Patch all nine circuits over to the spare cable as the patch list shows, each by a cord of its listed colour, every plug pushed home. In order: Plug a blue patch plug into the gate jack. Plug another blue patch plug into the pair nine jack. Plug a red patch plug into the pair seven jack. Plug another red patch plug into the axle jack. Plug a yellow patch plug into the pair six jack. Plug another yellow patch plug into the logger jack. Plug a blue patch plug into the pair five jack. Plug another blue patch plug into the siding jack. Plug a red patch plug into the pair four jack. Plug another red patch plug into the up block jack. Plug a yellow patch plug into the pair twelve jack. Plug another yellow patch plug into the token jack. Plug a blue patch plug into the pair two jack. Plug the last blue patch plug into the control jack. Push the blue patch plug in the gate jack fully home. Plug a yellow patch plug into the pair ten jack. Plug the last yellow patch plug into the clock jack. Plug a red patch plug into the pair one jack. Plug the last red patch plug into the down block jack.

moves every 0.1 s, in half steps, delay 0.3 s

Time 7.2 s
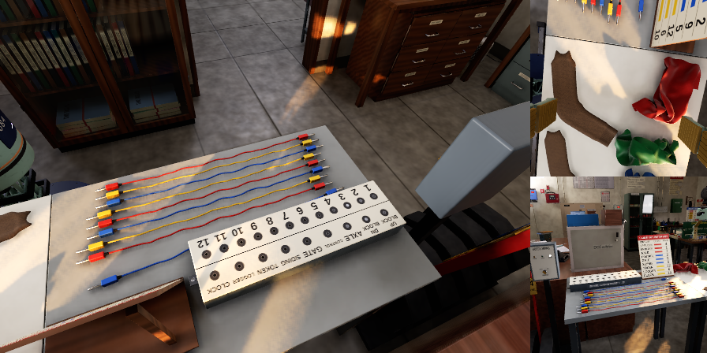C552 R347597285498600502536503407176e298438364

hold
B503500500
B511500500
B522500500
B534500500
B544500501
B552500501
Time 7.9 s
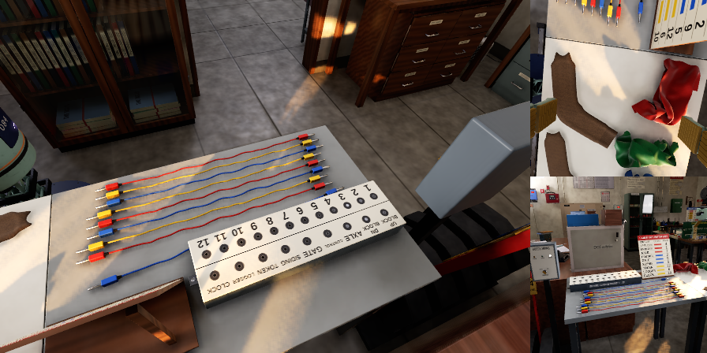C552 R351597287499600502536503407176e301438365

B558500500
B562500500
B564500500
B564500501
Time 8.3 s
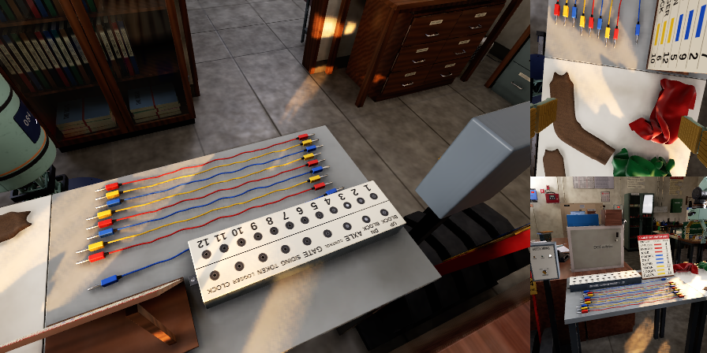C552 R370597295498600502536503407176e321438373

B562500501
B557500501
B550500500
B542500500
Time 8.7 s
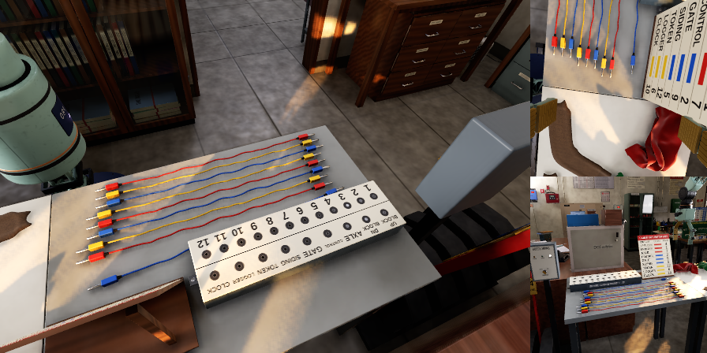C552 R396597305498600502537503407176e346438383

B533500500
B523500500
B511500500
hold
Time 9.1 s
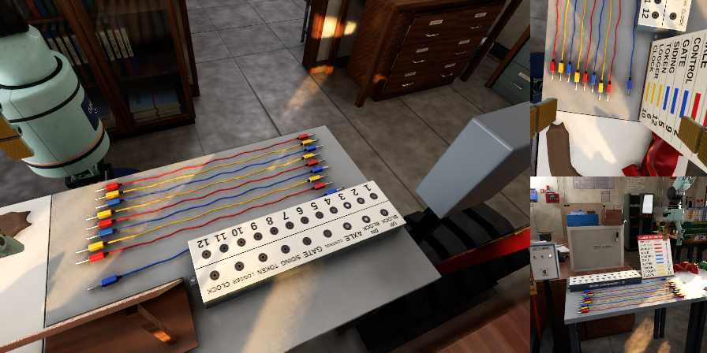C552 R413597312498600502537503407176e363438390

hold
hold
hold
hold
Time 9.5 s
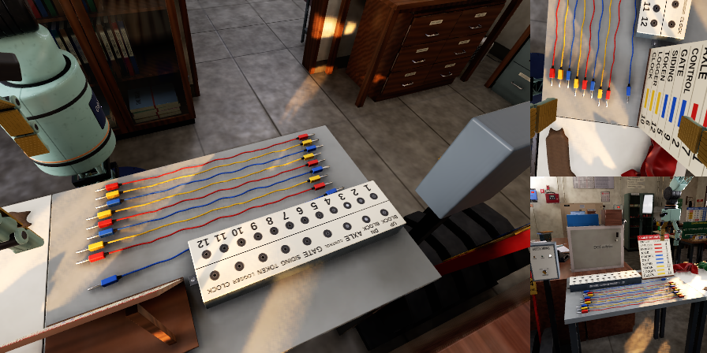C552 R415597313498600502537503407176e366438391

R511500505500500500475
R526502509500500500460
R543502517502500499460
R556502522502500496460
R572502528503500491460
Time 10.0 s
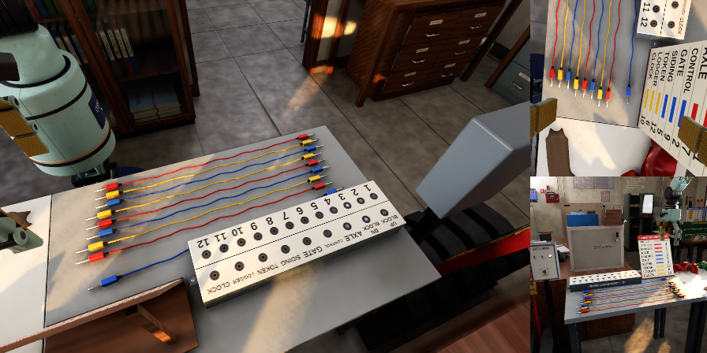C552 R417597314498600502537503407170e367438391

R588504532505498487460
R597506535506498481460
R602508539509498477460
R603510544512500475462
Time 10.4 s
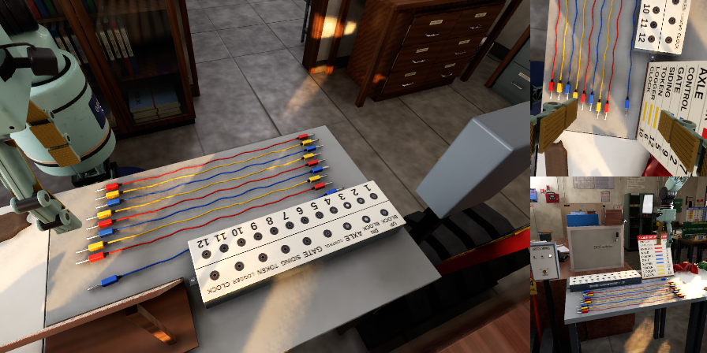C552 R430598319501600504537503407113e372440392

R607512543511500473460
R605512544511498473466
R601510545511498473471
R602512539512500472500
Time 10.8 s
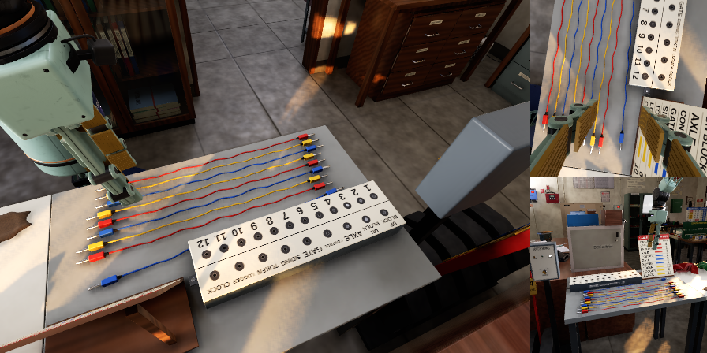C552 R451600327514599509538504407055e379442391

R605512540512500472500
R606514539511498473500
R606518539511498473500
R604518538510500472500
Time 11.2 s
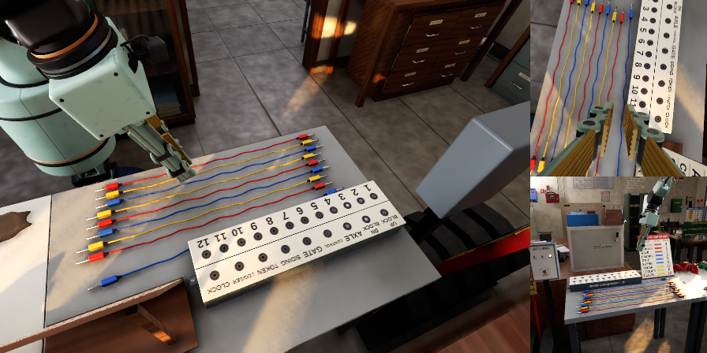C552 R472602336529594516539504408019e386445389

R605520537510500472500
R604520538511500473500
R604524538511500473500
R605524540510500472500
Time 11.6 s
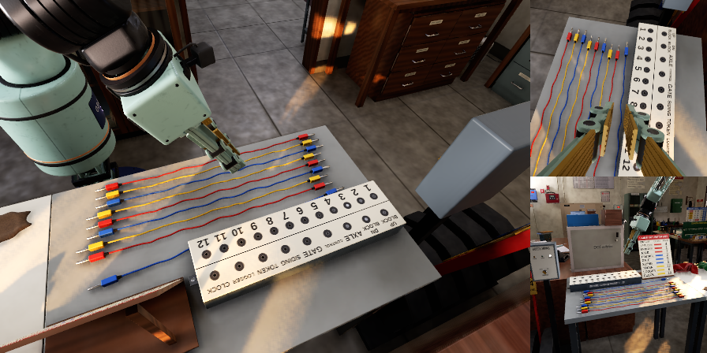C552 R495606345542588522541504409019e396451386

R605522540510500472500
R605522540511500473500
R602522539511500473500
R603520536509500474500
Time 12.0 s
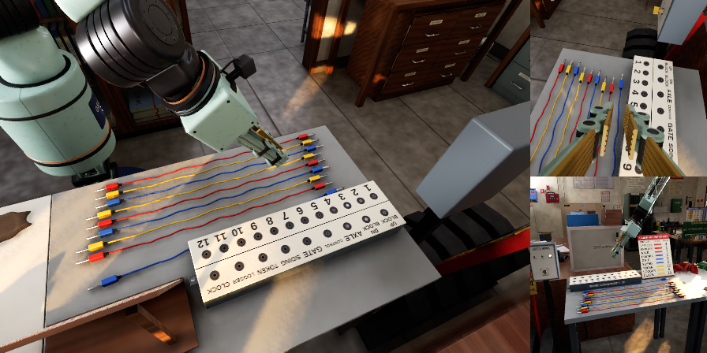C552 R516610353555579529542504409019e408460383

R600518533509500474500
R596516534509500477500
R585516532506502481500
R568510529503502486500
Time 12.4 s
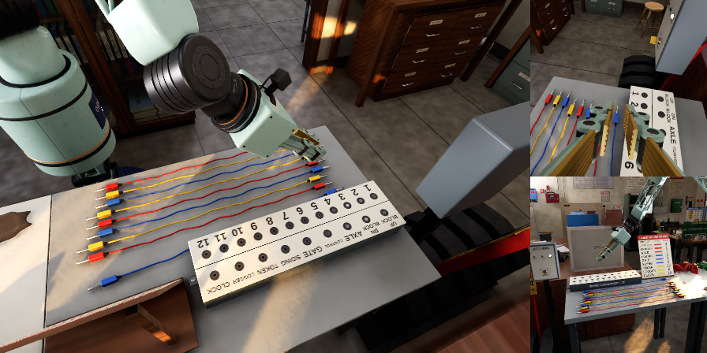C552 R538614361565568534544504410019e421470381

R556510525502502492500
R538506517501502494500
R525504512
R511502505
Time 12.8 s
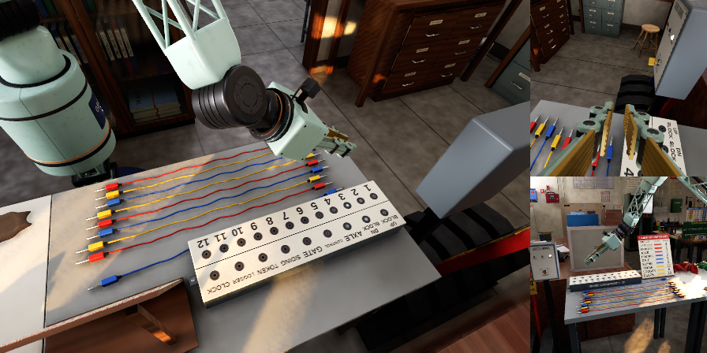C552 R554618368571560537544503410019e431478382

hold
hold
hold
hold
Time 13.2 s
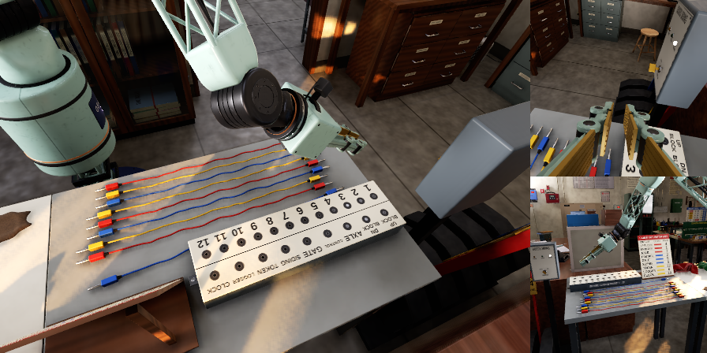C552 R559618370572559537544503410019e433479383

hold
R499500498
hold
hold
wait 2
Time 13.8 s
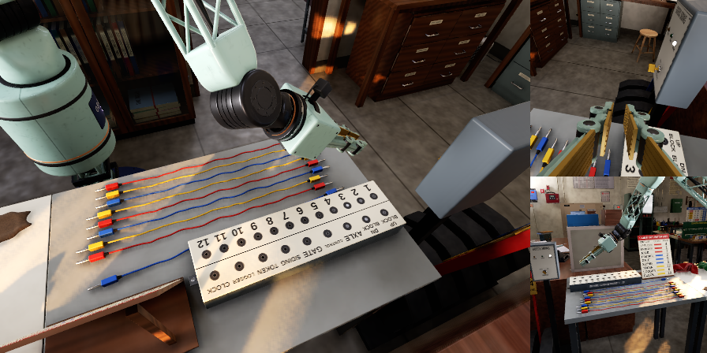C552 R559618370572558537544502410019e433479382

R500506500e500508500
R500520500e500520500
R500534500e500534500
R500546500e502544499
R500554500e505552497
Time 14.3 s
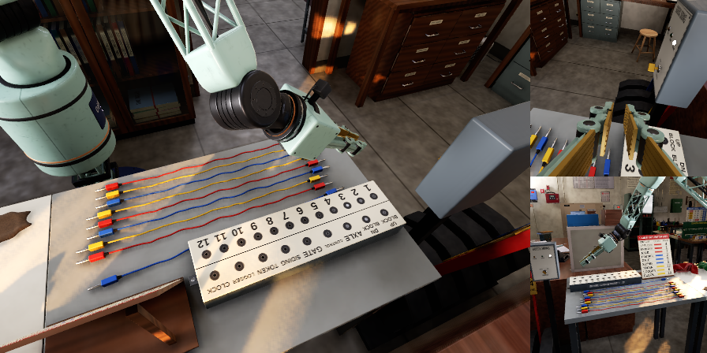C552 R559620370572559537544502410019e433481382

R502554499e505550497
R500546500e502546499
R500540500e498542501
R500544500e500544500
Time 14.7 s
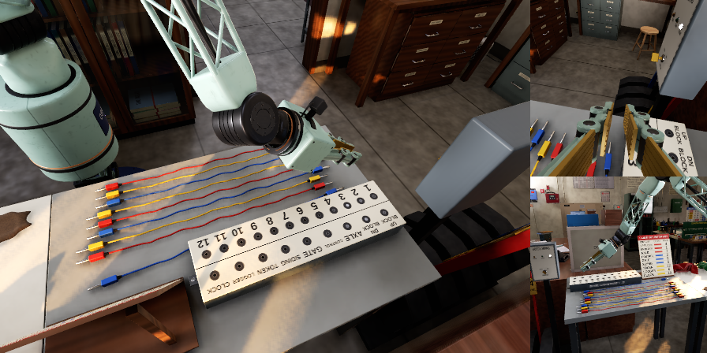C552 R559631370572559537544502410019e434491382

R500544500e500544500
R500544500e500544500
R500544500e500544500
R500542500e500542500
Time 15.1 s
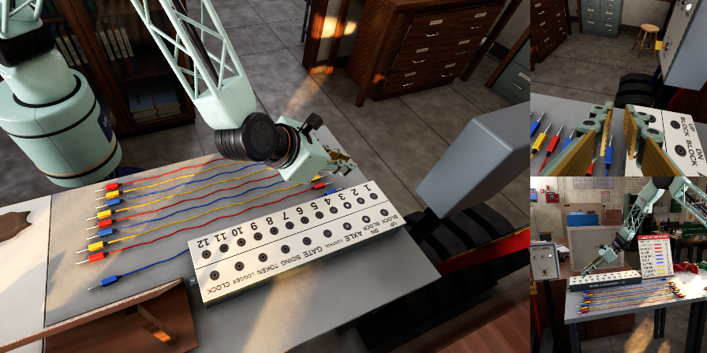C552 R559640370572558537544502410019e434500382

R500540500e500542500
R500538500e498540501
R500532500e495536503
R500518500e495522503
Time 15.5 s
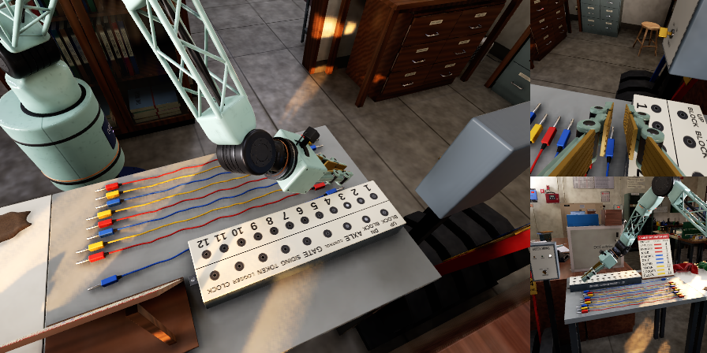C552 R559649370572558537544502410019e434509382

hold
hold
hold
hold
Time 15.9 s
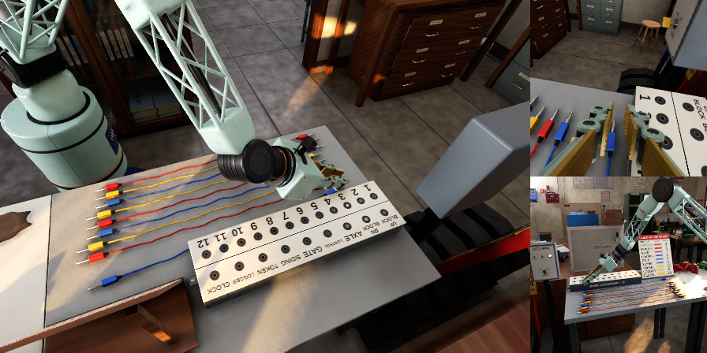C552 R559653370573558537544502410019e433515382

hold
R490508500497504499493
R479518497495510496500
R469532497491516494500
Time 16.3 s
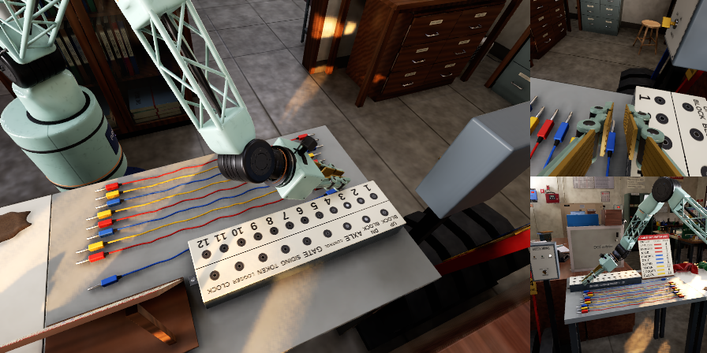C552 R559653370572558537544502410019e433514382

R466544497488520493500
R469548497487520495500
R474548494488516496500
R484540494
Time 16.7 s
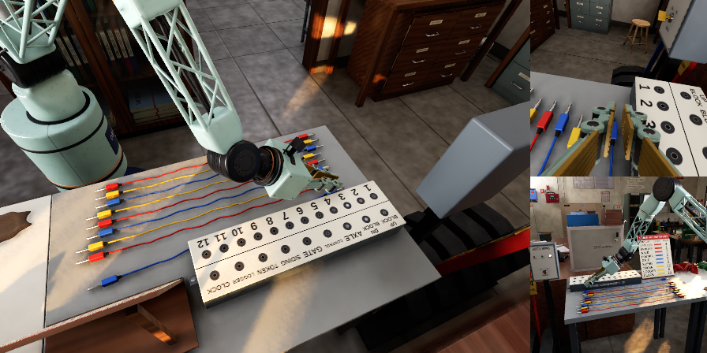C552 R553659369578557526534496406012e433513384

R491526497
R496512498
hold
hold
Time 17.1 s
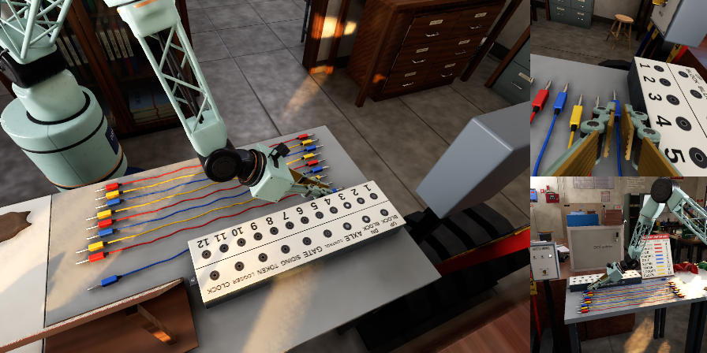C552 R549667368581557517528490404012e435516384

R501500502500500500497
hold
hold
hold
R504500502
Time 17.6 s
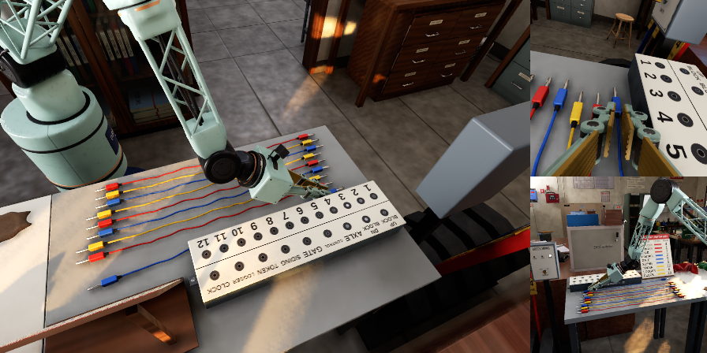C552 R549668368580557517528490404012e435516383

R512500507
R523500513
R533502516
R539504522501498502500
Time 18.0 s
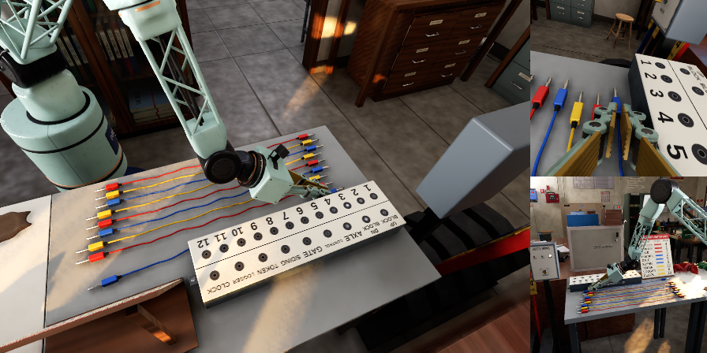C552 R550668368580557517528490404008e436516384

R540504526505494504500
R541502528508486504500
R536502524512480507500
R530502518513480505500
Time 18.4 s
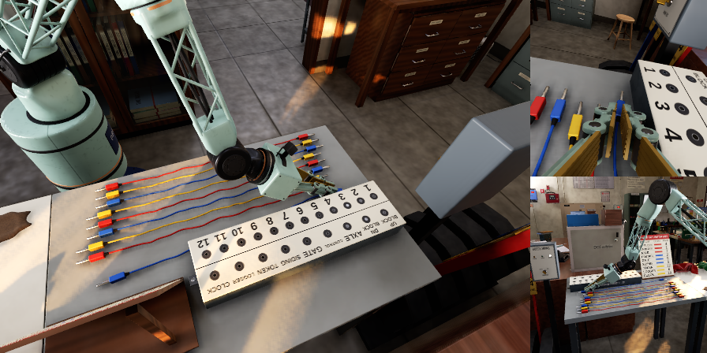C552 R556668372580557519529491405008e439518387

R521504517512484504500
R515502511508490502513
R506502505
R501502502502498499500
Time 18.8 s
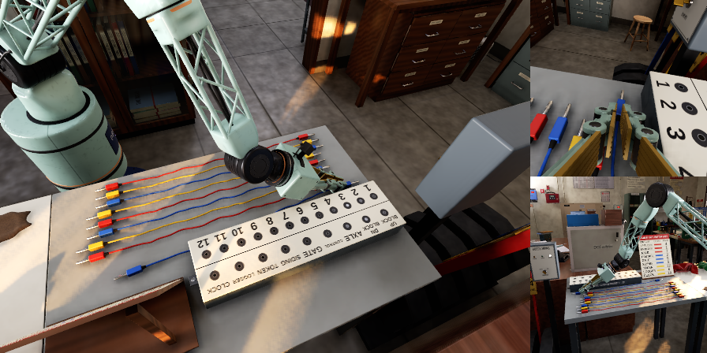C552 R564668377574558533540500409008e442523384

hold
hold
hold
R504502502501500497500
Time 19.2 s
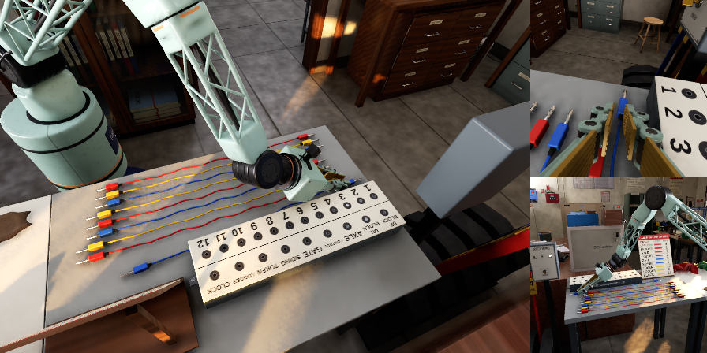C552 R565668378573558537544502410021e443524384

R508500504503500493500
R513500505503500491500
R513502505505500489500
R511502505504500492500
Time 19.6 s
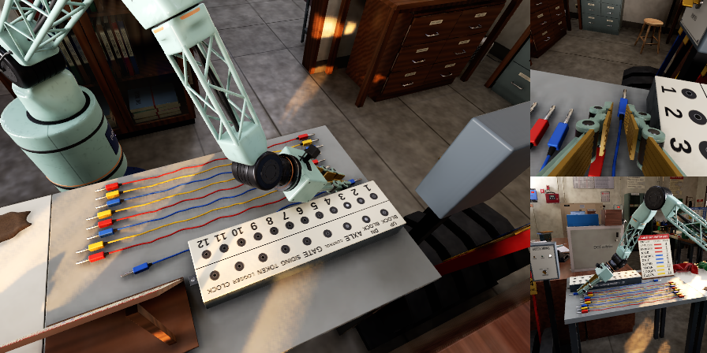C552 R565668378573557537544502410021e443525383

R504502502504500495479
hold
hold
hold
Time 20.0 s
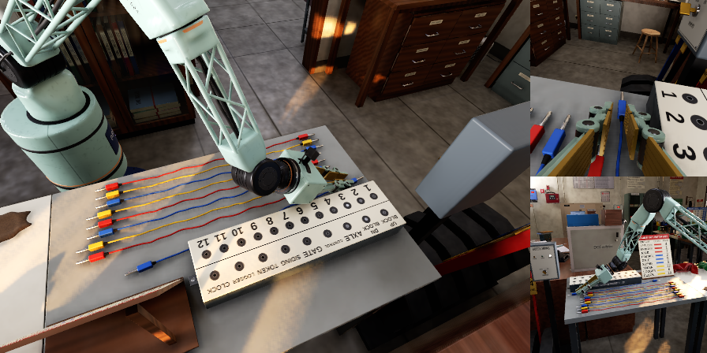C552 R567668379577551538544502410021e445528382

hold
hold
hold
hold
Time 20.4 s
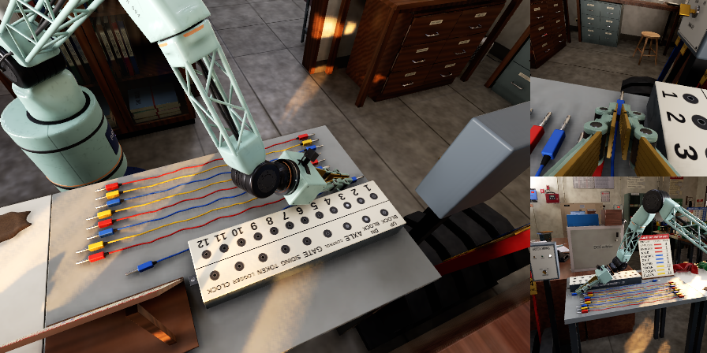C552 R567668379577551539544502410005e445528382

R500500500500500500520
hold
hold
hold
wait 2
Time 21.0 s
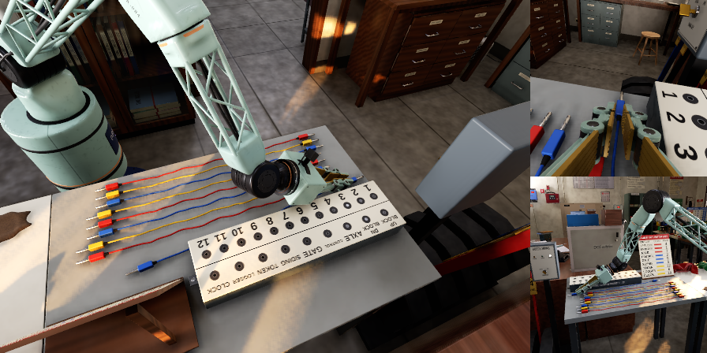C552 R567668379577551539544502410025e445528382

R504500502500502500500
R511498505500508500500
R513498508500512500500
R513500508500512500500
R509502503498510501500
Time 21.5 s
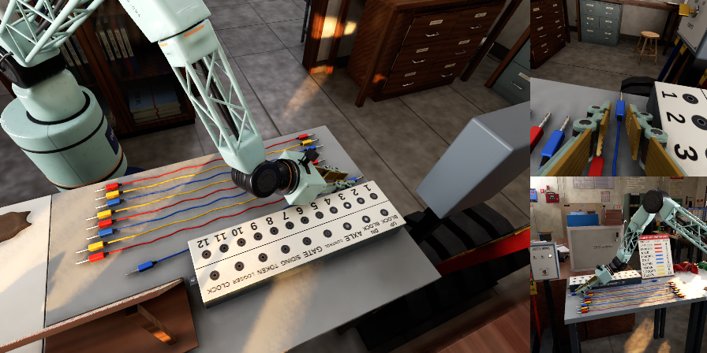C552 R568668380578551537542502409026e445528383

hold
hold
hold
R500500500500500500474
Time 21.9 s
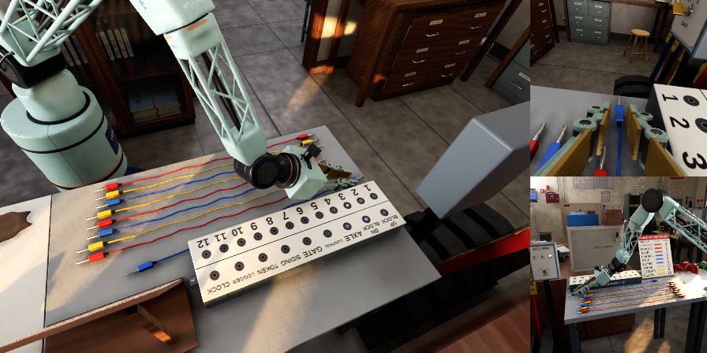C552 R570668381580551532536502407026e446527386

hold
hold
hold
hold
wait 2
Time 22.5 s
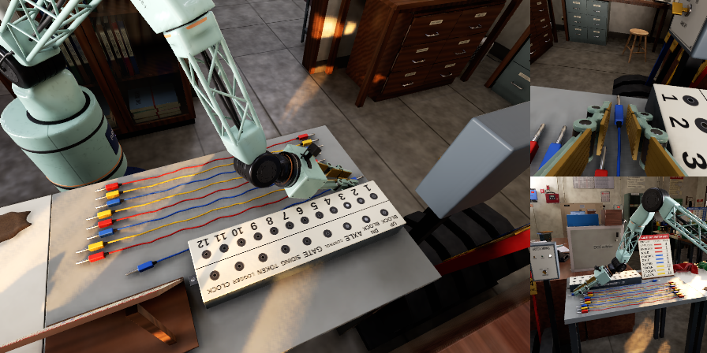C552 R570668381580551532536502407026e446527386

hold
hold
hold
R500486500
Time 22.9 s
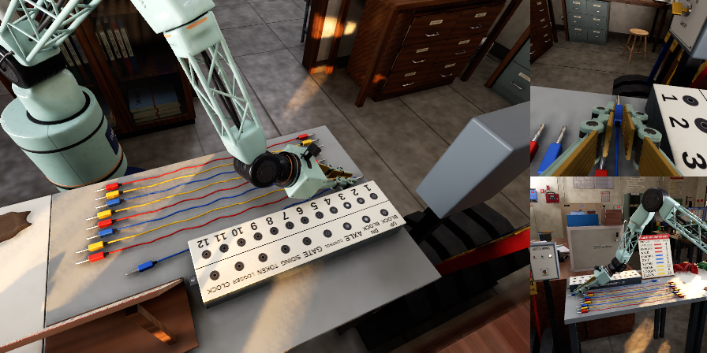C552 R570668381580551532536502407013e446527386

R500470500
R496448498499500503500
R494436495496498508500
R490436490491496516500
R490442485487494523500
R490450482485494527500
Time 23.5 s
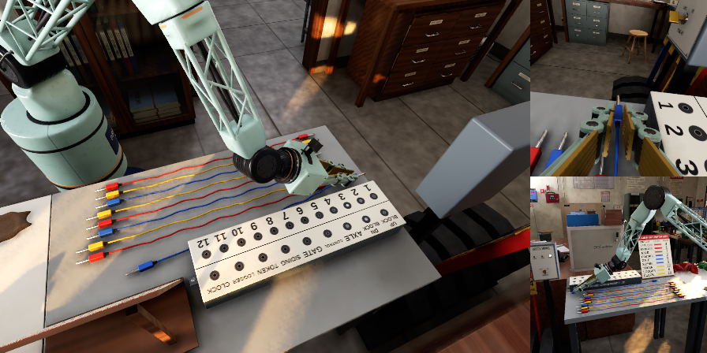C552 R570661380580552532536502407013e442519389

R489456484485496527500
R490464482486498526500
R492466481487498523500
R493468478487496523500
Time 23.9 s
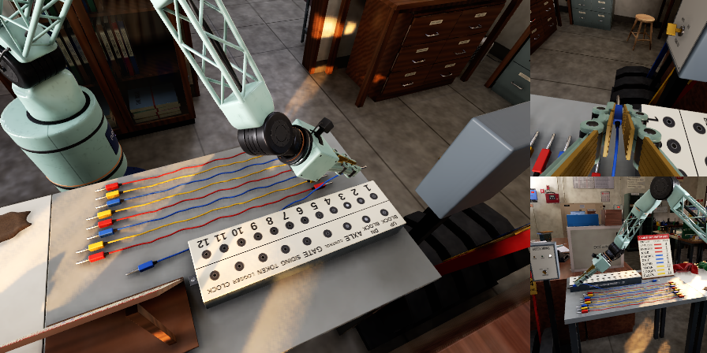C552 R568649377569566530539500408013e434509394

R495468479487496523500
R496468476485496525500
R496468476484496526500
R495466472483496529500
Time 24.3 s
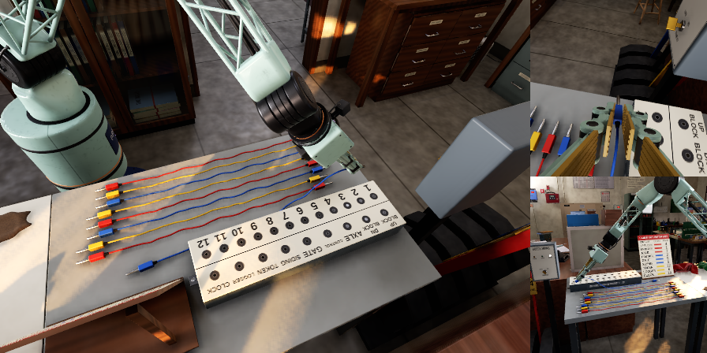C552 R566642374556579525542499409013e432505398

R493462468482496530500
R492464464481496532500
R492466464480496535500
R494470463479494536500
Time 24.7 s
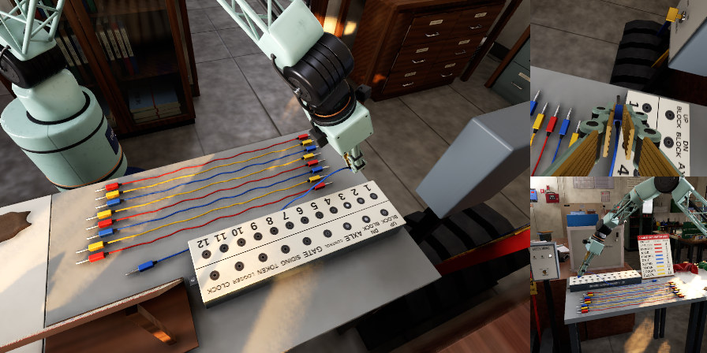C552 R565635369540590518545497411013e434506401

R492472464477494537500
R490476464477494537500
R489480466479496536500
R485484464479496536500
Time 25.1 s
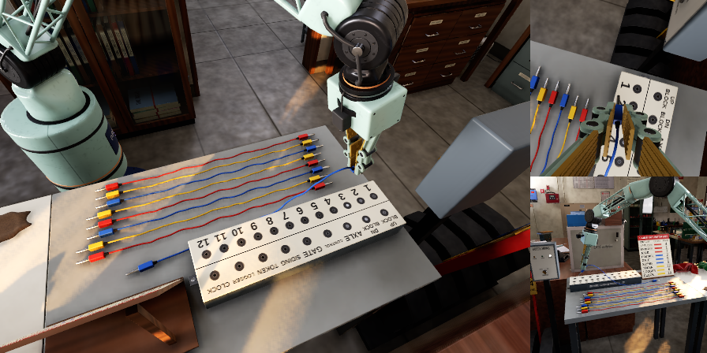C552 R564627361518598506550497413013e443513402

R483488465479494536500
R483496465478494539500
R481500465478494539500
R479504466478494539500
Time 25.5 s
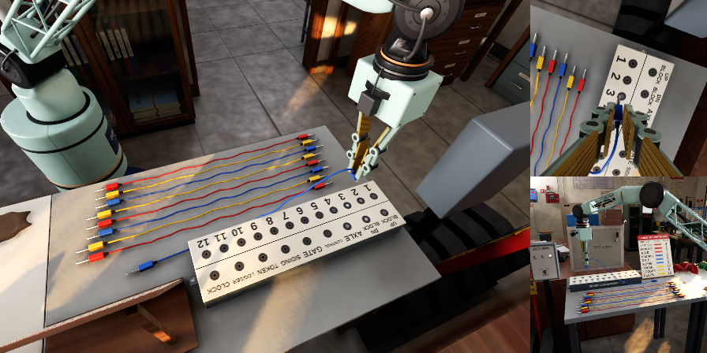C552 R561622353494600493554497416013e454527403

R477506467480494538500
R475510466481496532500
R467512467485498527500
R470508470491498518500
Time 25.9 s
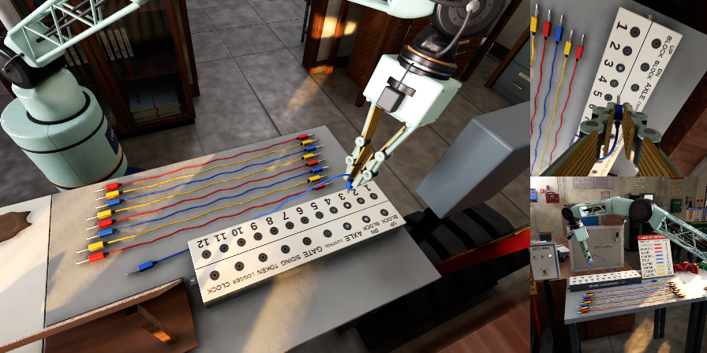C552 R557622346472594479558499418013e467547403

R475510478
R485508489
hold
hold
